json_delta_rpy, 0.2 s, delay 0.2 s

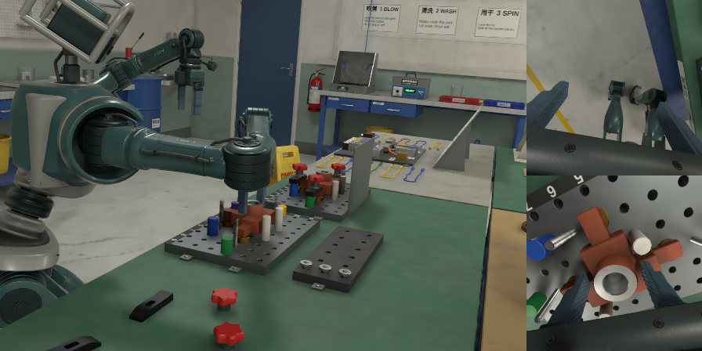R 399 -230 87, 0 0 -100, 91 42 0, 64. L 425 225 263, 0 0 -100, 0 -100 0, 110. Base. Camera -242 -1299 467, 52 82 -24, 85 -52 7

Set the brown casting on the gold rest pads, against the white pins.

{"right": {"grip": 0.51}}
